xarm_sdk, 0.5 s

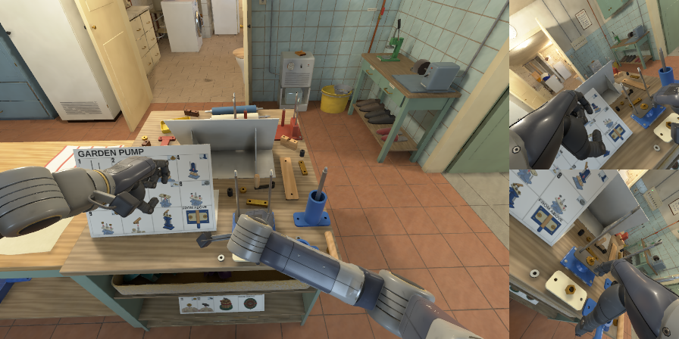R 462 -4 127, 2 -15 -99, 100 3 1, 96, tips 15 -12 123, 23 106 124, 6 106 125, -10 40 66, -21 39 60. L 456 204 329, 26 -17 -95, -93 23 -29, 20, tips 17 -23 106, 17 -72 108, 6 -43 74, -10 -40 66, -21 -39 60. Base. Head 0 43. Camera 116 2 717, 73 0 -68, 0 -100 0
right.set_servo_cartesian([462.5, -4.0, 126.7, 179.3, 8.8, 91.4])
right.set_gripper_position(850)
right.move_thumb(14.7, -12.5, 122.9)
right.move_index(23.3, 105.9, 123.9)
right.move_middle(6.0, 106.0, 125.4)
right.move_ring(-10.1, 40.3, 66.2)
right.move_little(-21.5, 38.7, 60.0)
left.set_servo_cartesian([456.3, 204.0, 328.8, -162.8, -5.9, -105.6])
left.set_gripper_position(175)
left.move_thumb(17.1, -22.7, 105.8)
left.move_index(16.8, -71.6, 107.7)
left.move_middle(6.2, -43.5, 74.3)
left.move_ring(-10.0, -40.1, 66.4)
left.move_little(-21.4, -39.1, 59.7)
base.move(0.0, 0.0, 0.0)
head.move(0.1, 42.9)

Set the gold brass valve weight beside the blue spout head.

right.set_servo_cartesian([542.5, 2.2, 117.3, 179.9, 8.6, 91.4])
right.set_gripper_position(611)
right.move_thumb(14.9, 5.6, 124.5)
right.move_index(24.2, 87.7, 125.9)
right.move_middle(6.0, 88.1, 125.4)
right.move_ring(-9.5, 39.5, 66.8)
right.move_little(-21.6, 38.8, 60.0)
left.set_servo_cartesian([456.3, 203.9, 328.8, -162.8, -5.9, -105.6])
left.set_gripper_position(178)
left.move_thumb(17.1, -21.8, 106.0)
left.move_index(16.8, -71.4, 107.8)
left.move_middle(6.2, -43.5, 74.4)
left.move_ring(-10.0, -40.1, 66.5)
left.move_little(-21.2, -39.1, 59.7)
base.move(0.1, 0.0, 0.0)
